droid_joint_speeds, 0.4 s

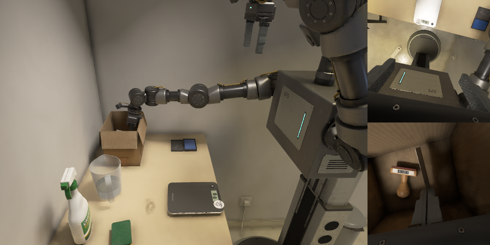R joints 72 9 0 21 -26 -80 19, 787 -327 1008, 22 1 -98, -1 -100 -1, 0. L joints 153 0 -114 74 79 115 -38, 317 -6 1513, 0 0 -100, 0 -100 0, 110. Torso joints 824. Camera 574 720 1623, -6 -88 -47, -100 5 3

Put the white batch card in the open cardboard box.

[0.01, 0.00, -0.01, -0.03, 0.02, 0.02, -0.02, 0.78, 0.00, 0.00, 0.00, 0.00, 0.00, 0.00, 0.00, 0.00, 0.000]
